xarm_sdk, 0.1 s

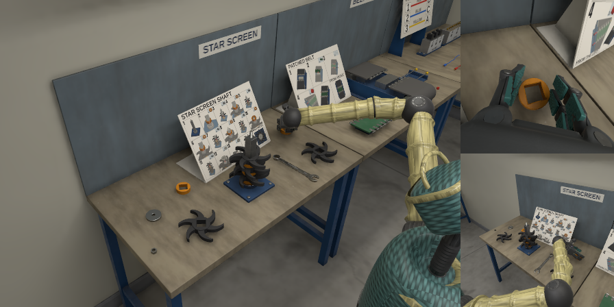R 751 -720 44, 34 -68 -64, -89 -45 0, 56. Base. Camera 212 806 1062, 39 -70 -60, -87 -49 0
arm.set_servo_cartesian([751.0, -720.4, 43.8, -179.9, -49.9, -63.5])
arm.set_gripper_position(424)
base.move(0.0, 0.0, 0.0)

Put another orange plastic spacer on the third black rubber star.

arm.set_servo_cartesian([750.1, -693.4, 72.6, -180.3, -50.6, -62.5])
arm.set_gripper_position(354)
base.move(0.1, 0.1, 0.0)
